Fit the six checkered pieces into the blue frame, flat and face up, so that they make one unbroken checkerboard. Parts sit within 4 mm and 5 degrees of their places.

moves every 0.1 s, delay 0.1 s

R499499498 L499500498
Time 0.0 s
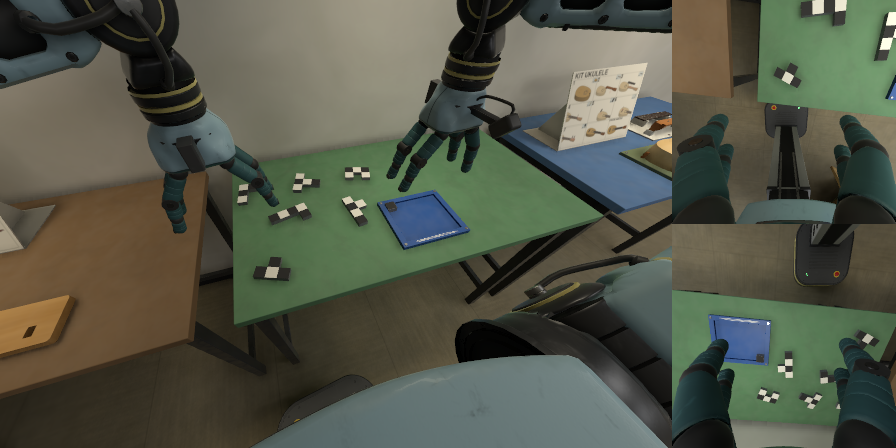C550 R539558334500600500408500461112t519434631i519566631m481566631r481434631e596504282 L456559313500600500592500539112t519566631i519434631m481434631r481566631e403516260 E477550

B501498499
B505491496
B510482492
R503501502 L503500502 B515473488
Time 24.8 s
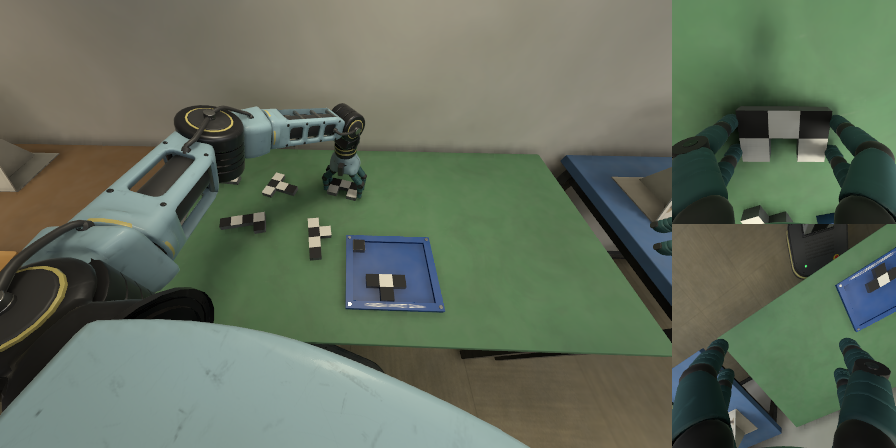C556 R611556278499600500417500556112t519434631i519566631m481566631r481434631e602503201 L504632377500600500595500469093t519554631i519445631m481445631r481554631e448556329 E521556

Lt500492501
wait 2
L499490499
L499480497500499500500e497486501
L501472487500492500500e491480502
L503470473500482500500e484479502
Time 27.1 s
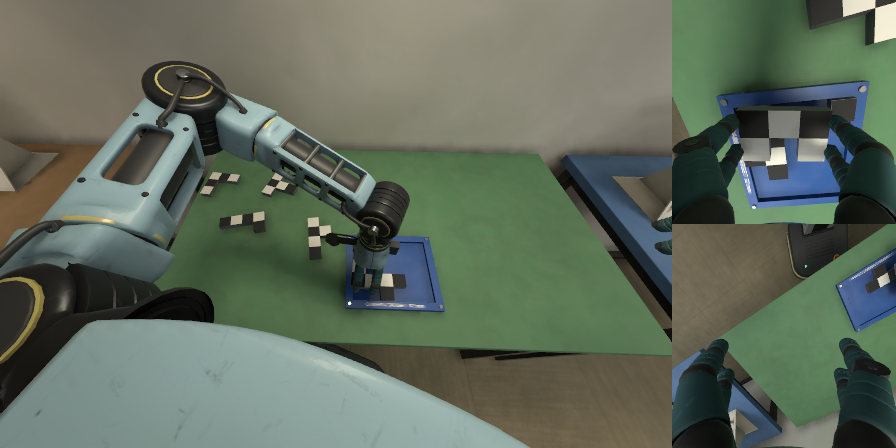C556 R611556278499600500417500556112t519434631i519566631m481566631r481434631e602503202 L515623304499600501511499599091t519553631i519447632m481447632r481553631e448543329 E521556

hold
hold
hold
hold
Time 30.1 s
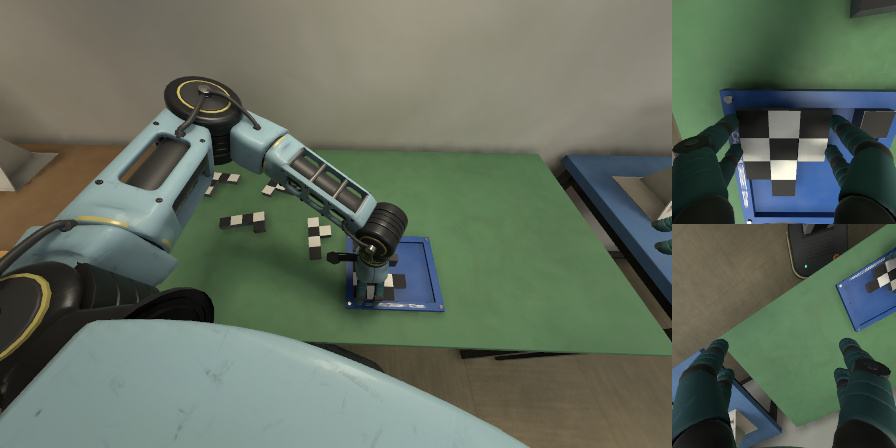C556 R611556278499600500417500556112t519434631i519566631m481566631r481434631e602503201 L516630301500600500504500600092t519554632i519446632m481446632r481554631e450547329 E521556

Lt500508500i500492500m500492500r500507500
Lt500505500
Li500497500
hold
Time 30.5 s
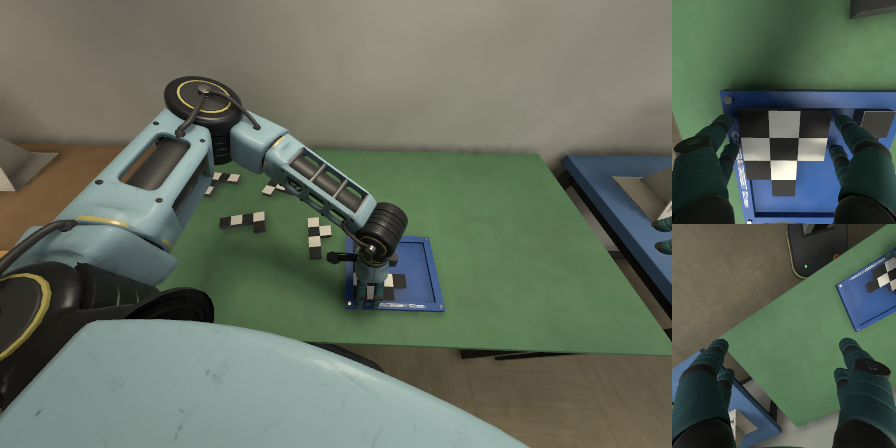C556 R611556278499600500417500556112t519434631i519566631m481566631r481434631e602503201 L516630301500600500504500600107t519562631i519439632m481439632r481561631e450547329 E521556

hold
L499489500t500489500i500511500m500511500r500489500
L497479501500499500500
L485476508500495500500t500490499i500510499m500510499r500489499
L470480518500490500500t500490499i500510499m500509499r500490499
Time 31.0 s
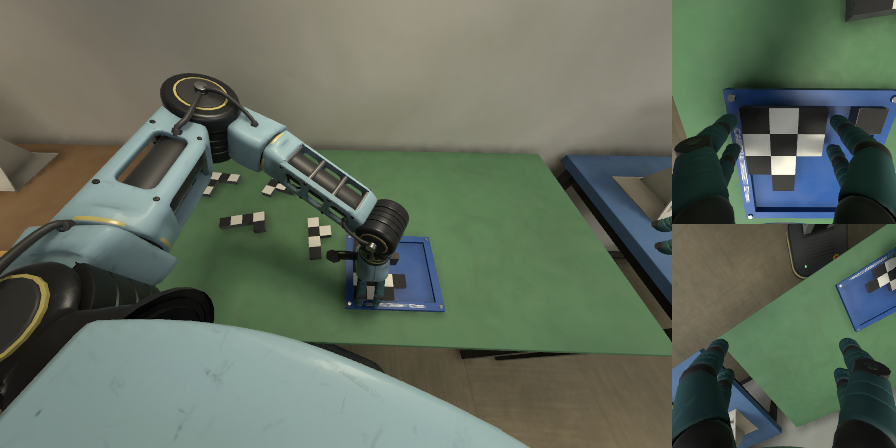C556 R611556278499600500417500556112t519434631i519566631m481566631r481434631e602503201 L516627301500600500504500600092t519554632i519445632m481444632r481555632e449545329 E521556

L452486529500484500500t500489500i500510500m500510500r500489500
L440490537500480501500t500488500i500511500m500511500r500488500e431490490
L433494541500477501500t500488500i500512500m500511500r500488500
L432495543500476501500t500489500i500511500m500511500r500488500
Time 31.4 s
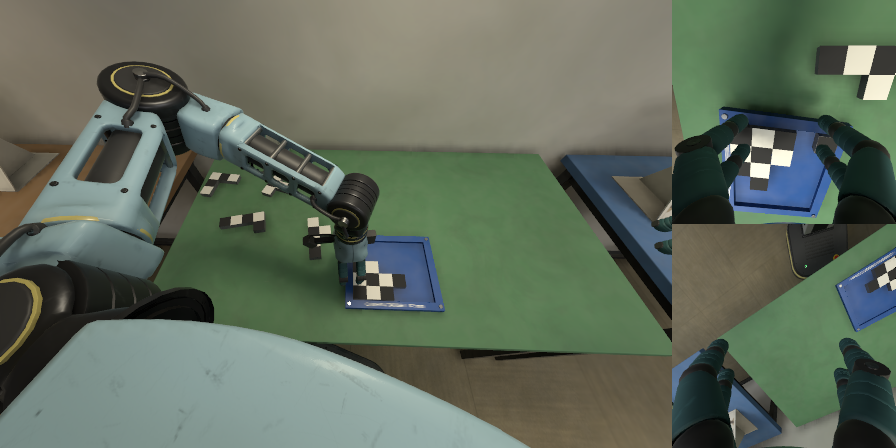C556 R611556278499600500417499556112t519434631i519566631m481566631r481434631e602503201 L502621310501600500487500599069t519541631i519456631m481455631r481543631e431542328 E521556

L431496543500476501500t500495500i500510500m500511500r500495500
L431497543500476501500t500497500i500505500m500505500r500495500
L431498542500476501500i500504500m500505500r500497500
L431499542501476501500t500496499i500505499m500504499r500494499
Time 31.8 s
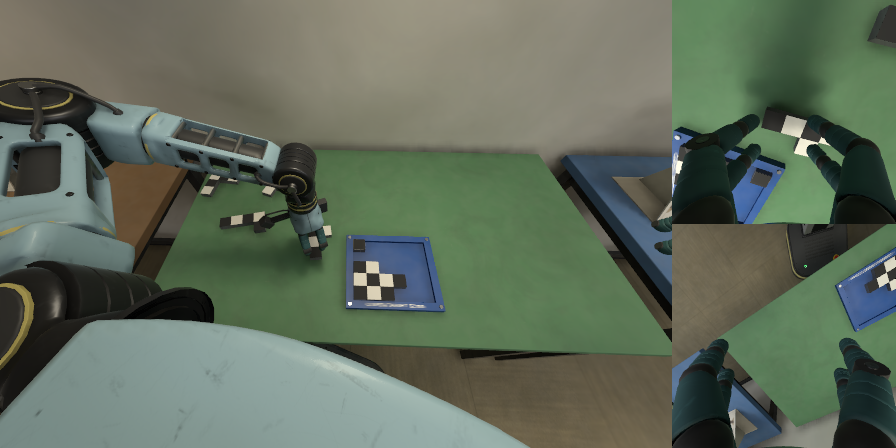C556 R611556278499600500417499556112t519434631i519566631m481566631r481434631e603503201 L479619325501600500459501591048t519532631i519467631m481467632r481534631e405543317 E521556

L431499543501476502500t500499500i500501500m500501500r500499500
L431500543501477502500m500501500r500499500
L431500543500477502500i500499500
L431501543500476501500
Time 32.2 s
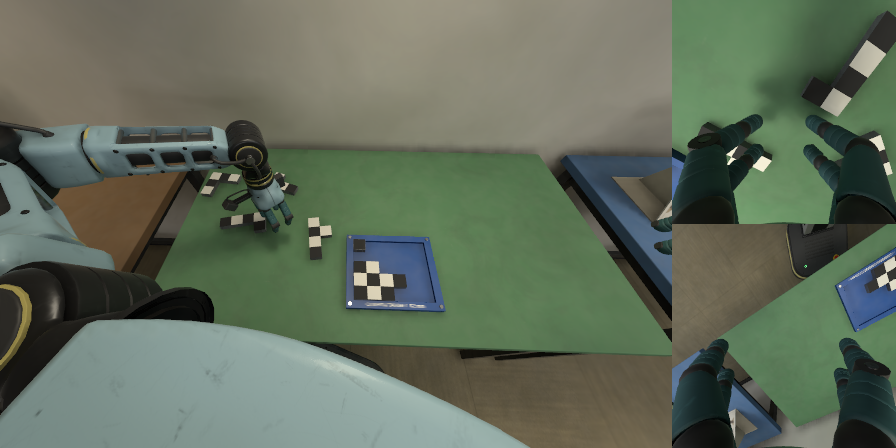C556 R611556278499600500417499556112t519434631i519566631m481566631r481434631e603503202 L458619339501600500438501578044t519530631i519470631m481469631r481530631e390547303 E521556

L431501543501476501500
L431502542501476501500
L431503542501476502500
L431503543501476501500e503497506
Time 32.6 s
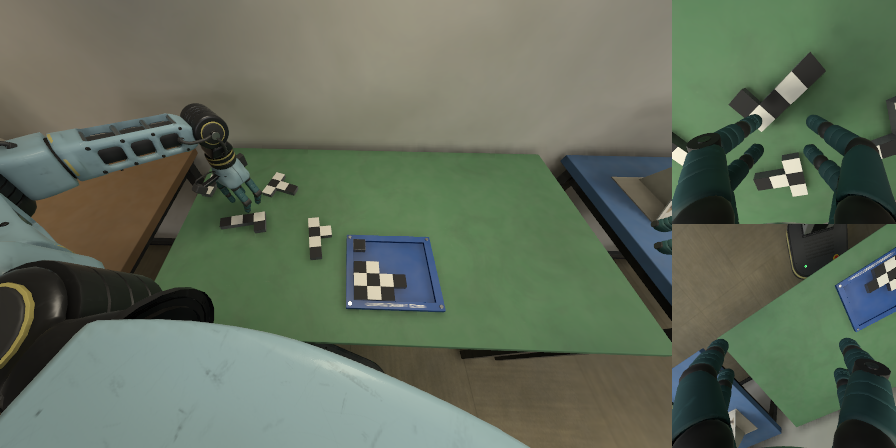C556 R611556278499600500417500556112t519434631i519566631m481566631r481434631e603503202 L434619354501600500418501557045t519531631i519469631m481469631r481530631e385549296 E521556

L431504543501476501500e508495513
Re500497501 L433505542501477501500e513494519
L441507536501480502500
L454507529502484502500
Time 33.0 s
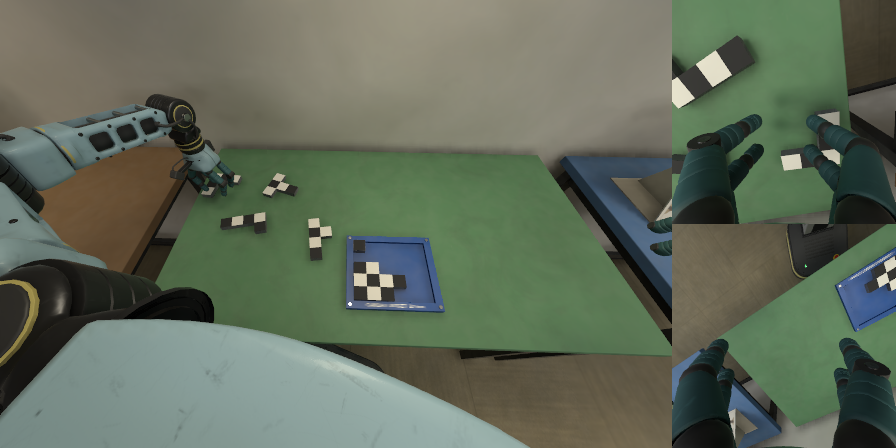C556 R611557278500600500417500556112t519434631i519566631m481566631r481434631e603504201 L407622371501600499404502528045t519531631i519469631m481469631r481530631e387549300 E521556

L471505517501490502500
hold
L496500501
hold
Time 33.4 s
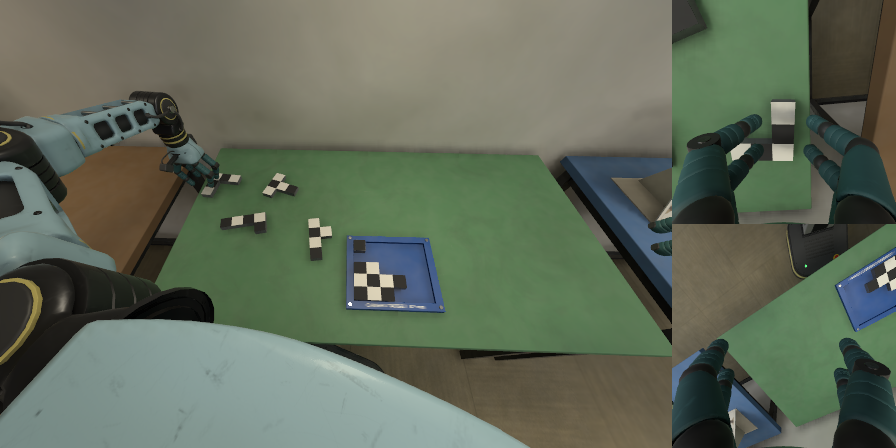C556 R611557278500600500417500556112t519434631i519566631m481566631r481434631e603503201 L395624379501600499401501514045t519531631i519469631m481469631r481530631e392549305 E521556

hold
hold
hold
L501499499
hold
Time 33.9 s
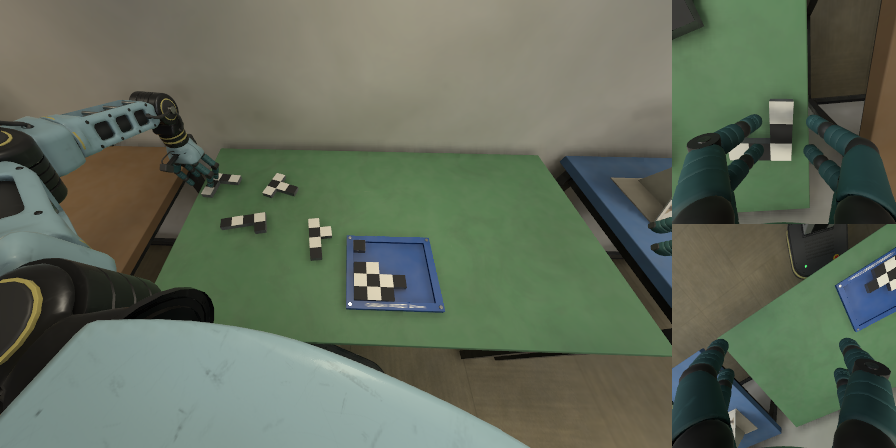C556 R611557278500600500417500556112t519434631i519566631m481566631r481434631e603503201 L395624379500600500401500514045t519531631i519469631m481469631r481530631e392549305 E521556

L502499498
hold
hold
L500499499
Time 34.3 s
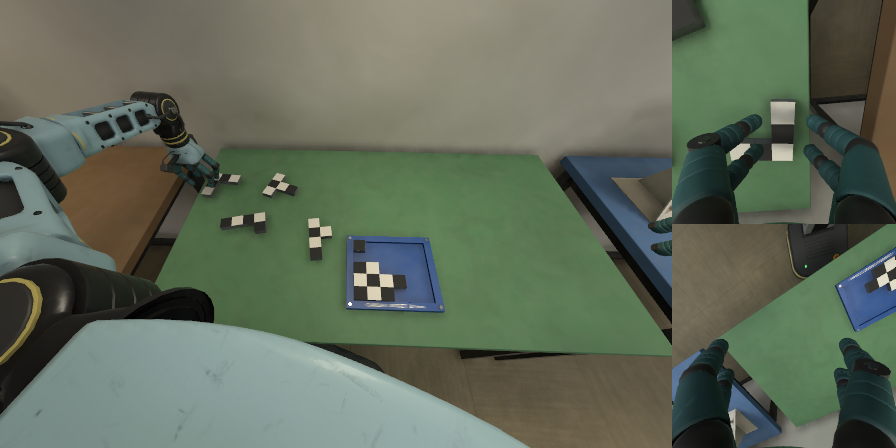C556 R611557278500600500417500556112t519434631i519566631m481566631r481434631e603503201 L395624379500600500401500514045t519531631i519469631m481469631r481530631e392549305 E521556

hold
L501502499
L502506499
L503511499
L502515499
L501517499
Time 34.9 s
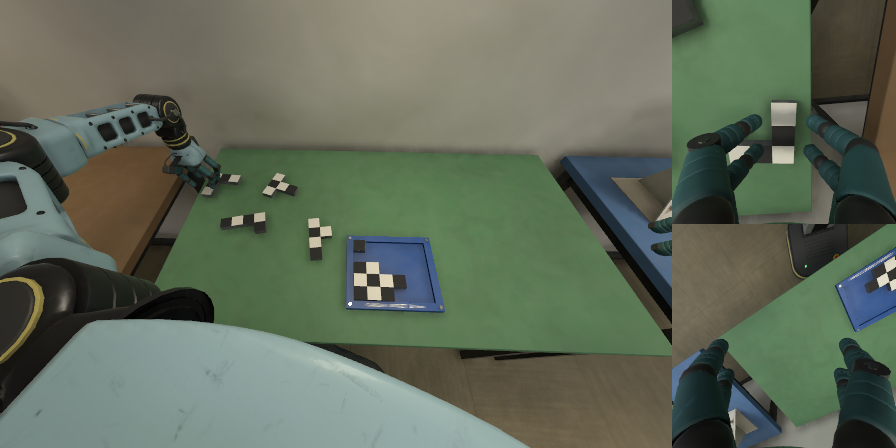C556 R611557278500600500417500556112t519434631i519566631m481566631r481434631e603503201 L396625379500600500401500514045t519531631i519469631m481469631r481530631e392549306 E521556

L500517499501500499500
L500512499
L500506499
L501501498
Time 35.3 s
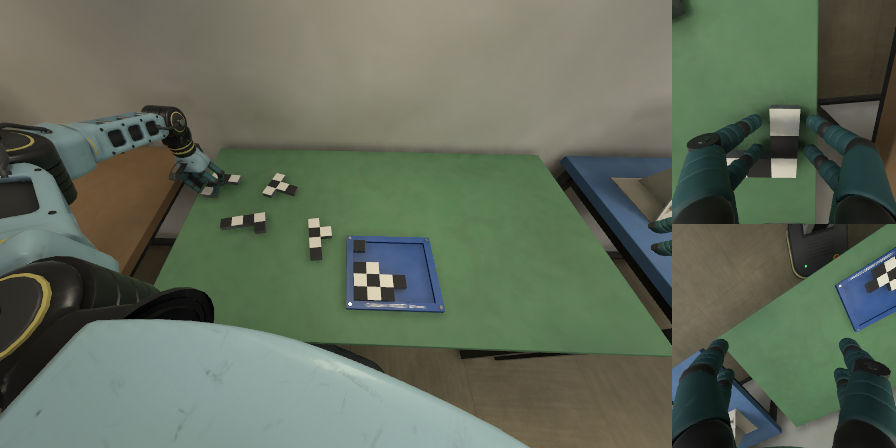C556 R611557278500600500417500556112t519434631i519566631m481566631r481434631e603503201 L396632379500600500401500514045t519531631i519469631m481469631r481530631e393551307 E521556

hold
hold
hold
Lt500488500i500512500m500512500r500488500
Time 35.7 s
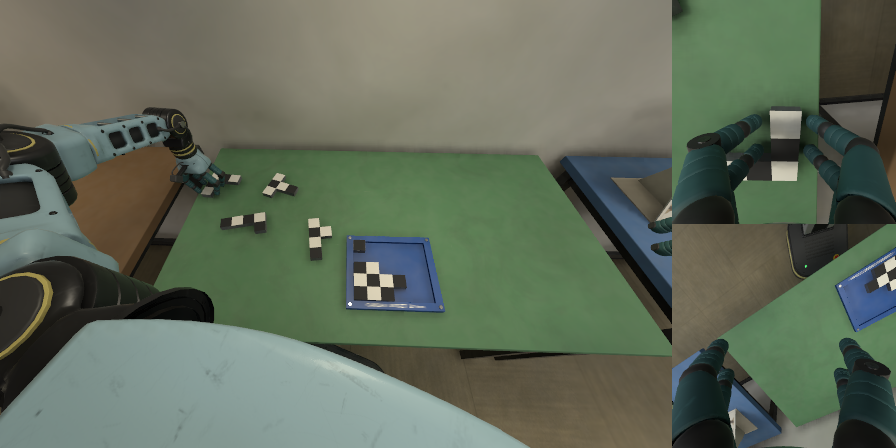C556 R611557278500600500417500556112t519434631i519566631m481566631r481434631e603503201 L396633379501600501401500514045t519531631i519469631m481469631r481530631e393551307 E521556

hold
Lt500488500i500512500m500513500r500488500
Lt500499499i500502499m500502499r500498499
Lt500497498i500506497m500506497r500494497
Lt500493497i500512496m500511496r500489496
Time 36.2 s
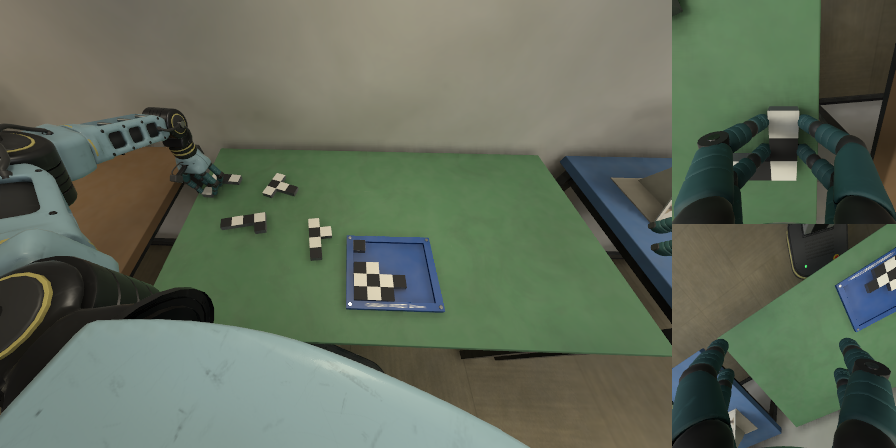C556 R611557278500600500417500556112t519434631i519566631m481566631r481434631e603503201 L396633379501600501401500514028t519521632i519477632m481478632r481522632e393551307 E521556

Lt500492498i500513496m500513496r500487496
L500499499t500492498
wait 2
L501489499
L503480498500501500500
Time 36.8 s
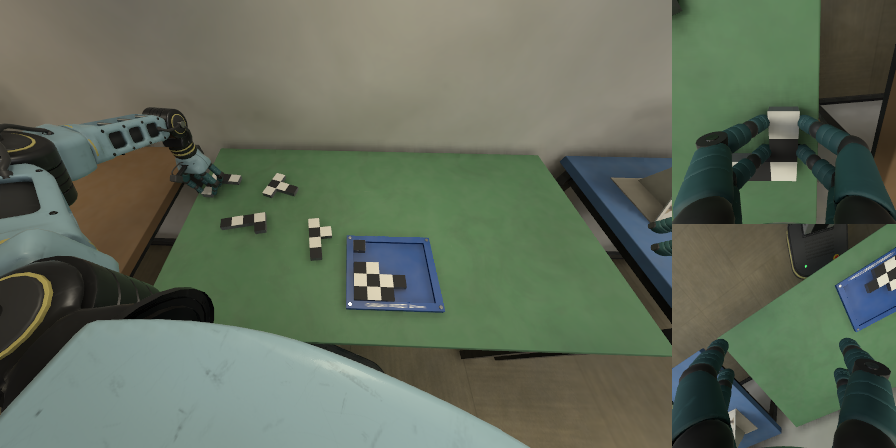C556 R611557278500600500417500556112t519434631i519566631m481566631r481434631e603503201 L396633379501600500401500514027t519521631i519478631m481479631r481521631e393551307 E521556

L514473492500508500500
L528473485500516500500
L546479477500526501500
L559486471500532500500
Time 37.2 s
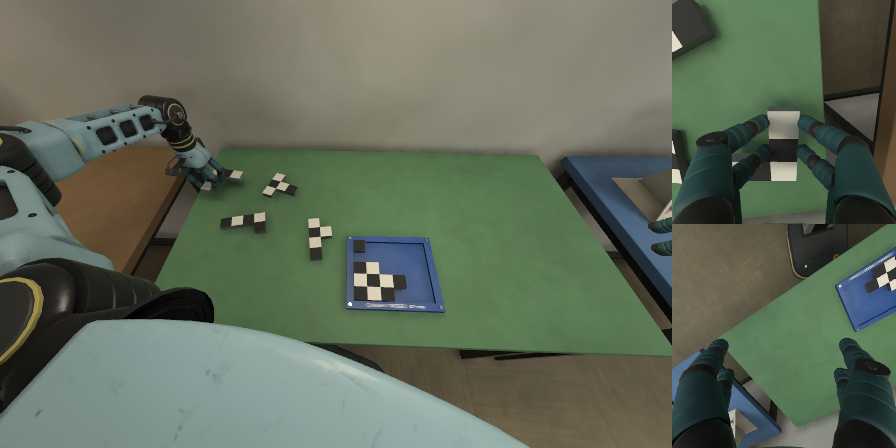C556 R611557278500600500417500556112t519434631i519566631m481566631r481434631e603503201 L400625377500600501402500522027t519521631i519478631m481479631r481521631e390549303 E521556

L566492467499536500500
L568494466499537500500
Re499500501 L568496466499538500500e504495505
L568497466499538499500
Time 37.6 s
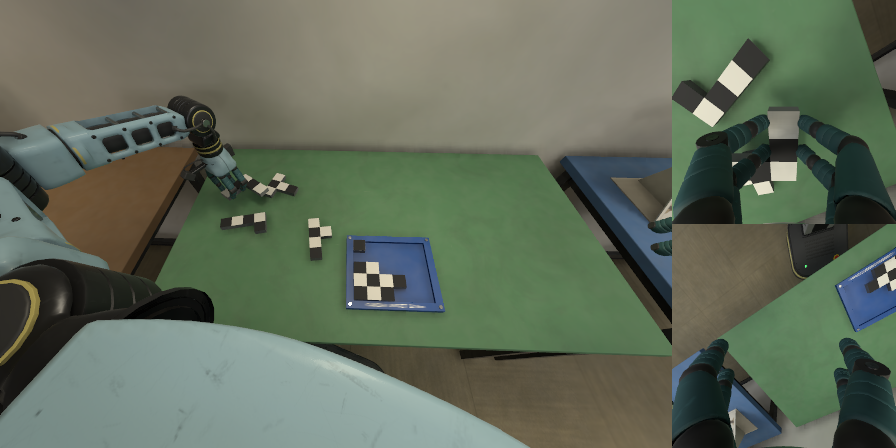C556 R611557278500600500417500556112t519434631i519566631m481566631r481434631e603503202 L425621365499600501423499563027t519521631i519478631m481479631r481521631e388549300 E521556

L568497466499538499500
L568498466499538499500
L568498466499538499500
L568499466499538499500e526490527
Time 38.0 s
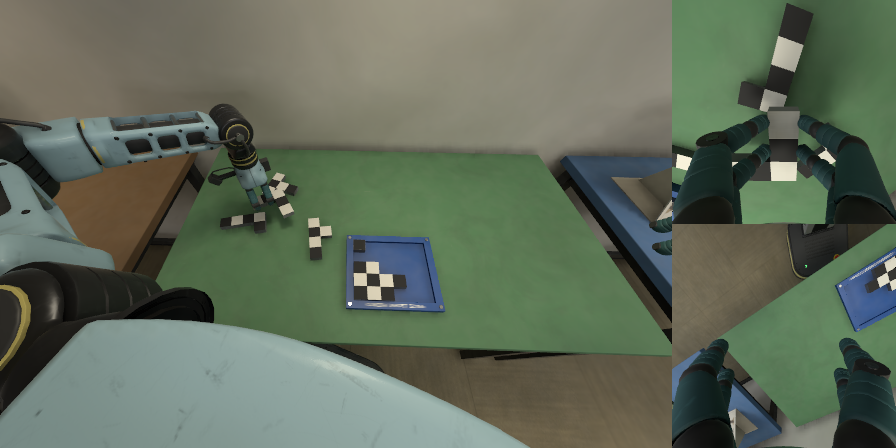C556 R611556278500600500417500556112t519434631i519566631m481566631r481434631e603503202 L449620354499600501459499591027t519521631i519478631m481479631r481521631e391546305 E521556

L568499465499538499500e533488530
L568499465499538499500
L568500465499538499500
L568500466499538499500
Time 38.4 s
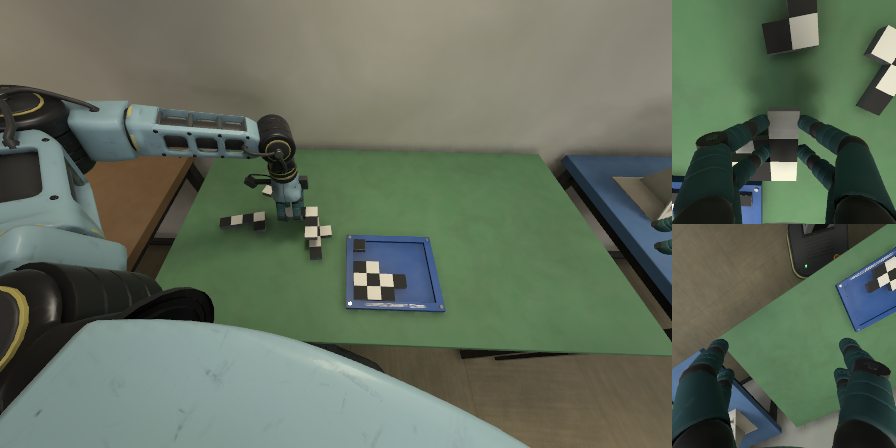C556 R611556278500600500417500556112t519434631i519566631m481566631r481434631e602503201 L469619344499600500498500600027t519521631i519478631m481479631r481521631e402542315 E521556

L567501466500538499500
L567501466500538499500e562497525
Re503501501 L568501465500538499500e565497520
L568502465499538499500e568499515
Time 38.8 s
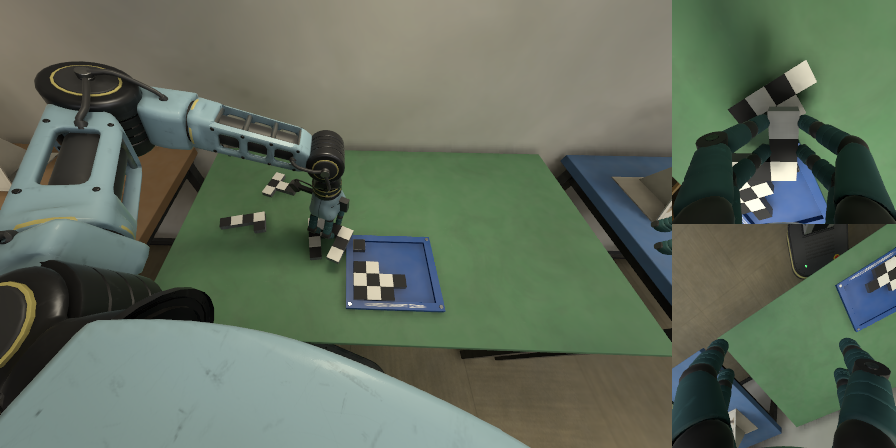C556 R611556278500600500417500556112t519434631i519566631m481566631r481434631e602503201 L496620331499600501548500588027t519521631i519478631m481479631r481521631e421541325 E521556

L568503465499538499500
L567503465499538499500
L567503465500538499500
L567504465500538499500
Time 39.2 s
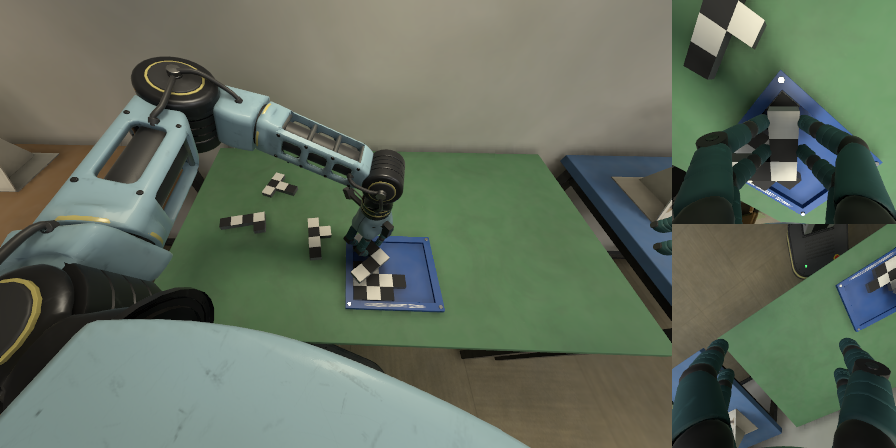C556 R611556278500600500417500556112t519434631i519566631m481566631r481434631e602504201 L517621321499600500579501561027t519521631i519478631m481479631r481521631e445541329 E521556

L568505466500538498500
L566505466499537498500
L557507470500532499500
L544507476500525499500
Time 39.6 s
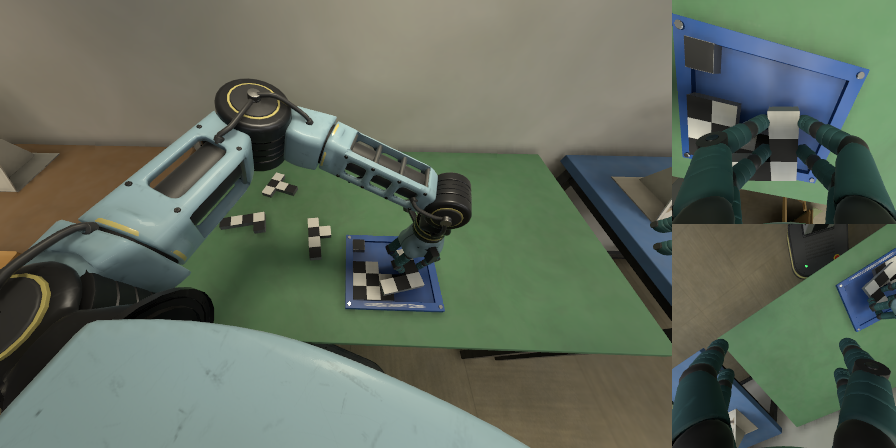C556 R611556278500600500417500556112t519434631i519566631m481566631r481434631e602504201 L543623308498600500599502515027t519521631i519478631m481479631r481521631e469546324 E521556

L526506485500516498500
hold
hold
hold
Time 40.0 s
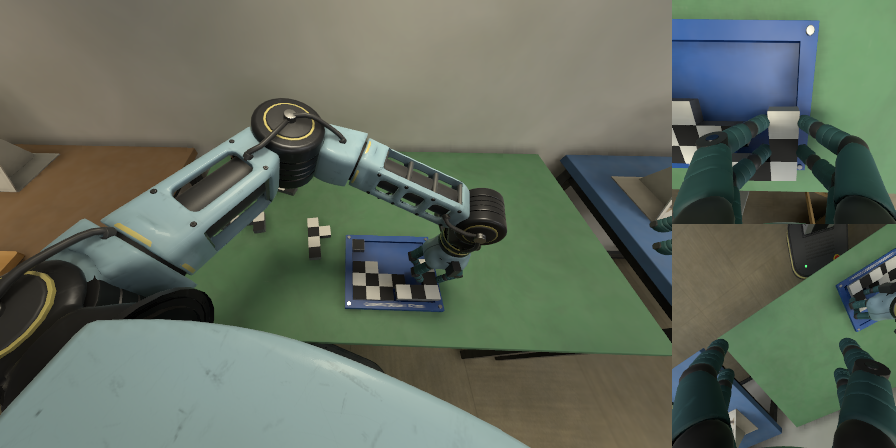C556 R610556278499600500417500556112t519434631i519566631m481566631r481434631e602503202 L552624303499600500600501496027t519521631i519478631m481479631r481521631e480549319 E521556

hold
L500499499
hold
hold
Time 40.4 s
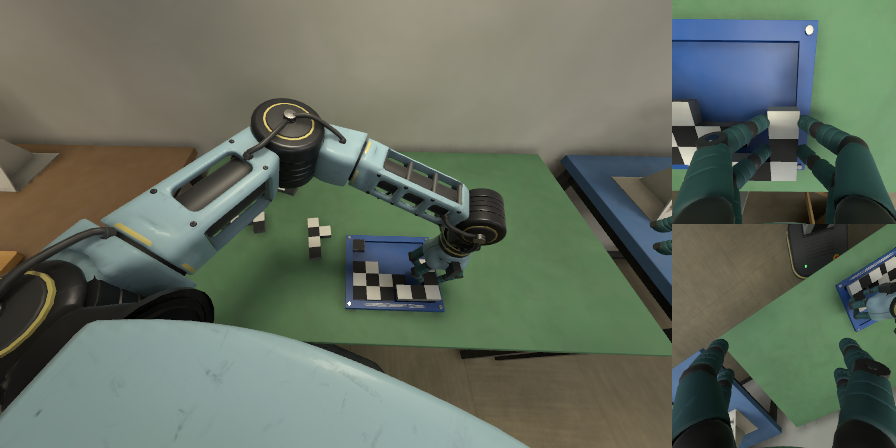C556 R610556278499600500417500556112t519434631i519566631m481566631r481434631e602504201 L552625303500600500600500496027t519521631i519478631m481479631r481521631e480549319 E521556

hold
hold
hold
L498500500
hold
hold
L498499499
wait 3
L498500500
L498502501499500500500
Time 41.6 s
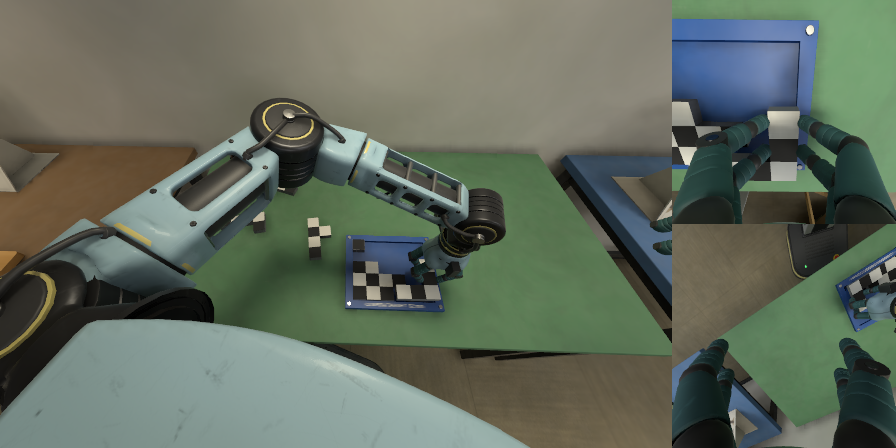C556 R610556278499600500417500556112t519434631i519566631m481566631r481434631e602504201 L552625303500600500600500496027t519521631i519478631m481479631r481521631e480549319 E521556

L498504501499501500500
L498505500
L498506499
L499506499
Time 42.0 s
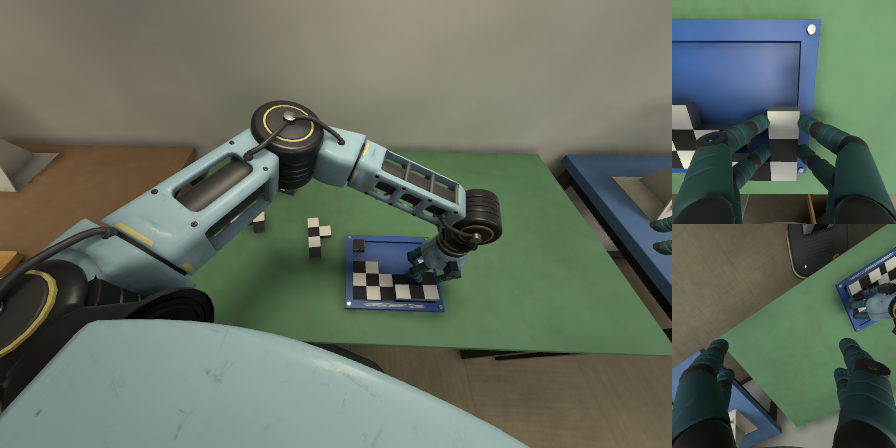C556 R610556278499600500417500556112t519434631i519566631m481566631r481434631e602504201 L552626303500600499600500495027t519521631i519478631m481479631r481521631e480550319 E521556

L499505499
L499505500
L498505500
L499505499
